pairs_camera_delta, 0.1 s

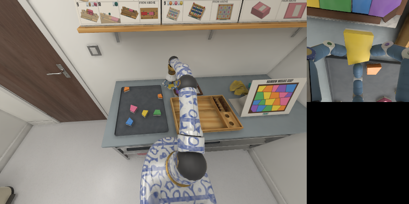R 149 -145 950, 0 61 79, -31 75 -58, 38, tips 0 -30 133, 26 16 134, -17 10 129. Base. Camera 745, 0 -61 -79

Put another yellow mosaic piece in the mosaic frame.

position x=+0 y=+0 z=+0 grip=-15 thumb thumb_x=+0 thumb_y=+9 thumb_z=-5 index index_x=-7 index_y=-11 index_z=-4 middle middle_x=+0 middle_y=+0 middle_z=+0 | base forward=+0 left=-2 turn_left=+0.0
